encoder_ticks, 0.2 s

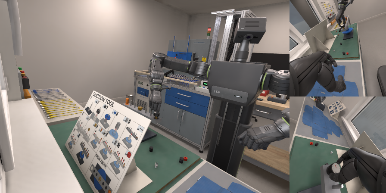R joints 111 61 -123 114 89 -35 4, 503 -198 983, 3 -1 -100, 68 73 1, 15, tips 14 20 104, 14 56 105, 6 38 53, -9 36 47, -18 36 43. L joints 67 71 -72 113 107 -57 -17, 440 211 982, -21 -15 -96, -57 82 0, 17, tips 14 -19 90, 14 -60 92, 5 -37 62, -8 -34 55, -18 -33 50. Torso joints 739. Base. Camera 1056 289 1273, -66 -70 -27, -74 67 8
3309,2746,649,3341,3064,1648,2091,15,14,20,104,14,56,105,6,38,53,-9,36,47,-18,36,43,2812,2856,1227,3330,3261,1400,1855,17,14,-19,90,14,-60,92,5,-37,62,-8,-34,55,-18,-33,50,739,0,0,2048

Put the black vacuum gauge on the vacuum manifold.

3308,2747,648,3344,3055,1650,2096,0,15,34,100,15,42,101,6,38,53,-9,36,47,-18,36,43,2812,2857,1227,3331,3261,1401,1855,17,13,-19,91,14,-60,92,5,-37,62,-8,-34,55,-18,-33,50,739,0,0,2048
